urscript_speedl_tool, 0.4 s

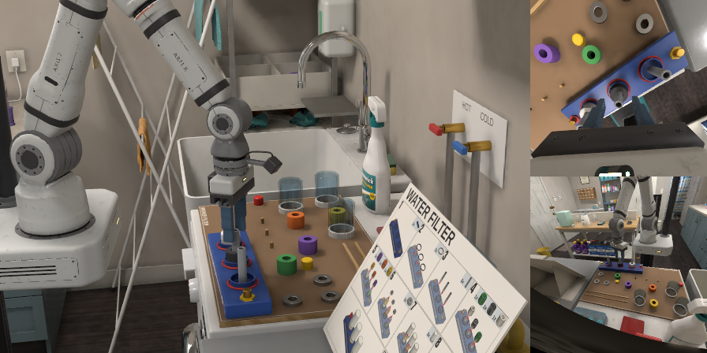R -77 595 1403, 0 100 0, -35 0 -94, 48. Base. Camera 708, -1 33 94, 100 3 0

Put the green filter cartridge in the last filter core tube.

speedl(in_tool([0.072, -0.042, -0.067, 0.00, 0.01, 0.00]), a=5)
rq_move(133)
set_base([0.000, 0.000, 0.000])
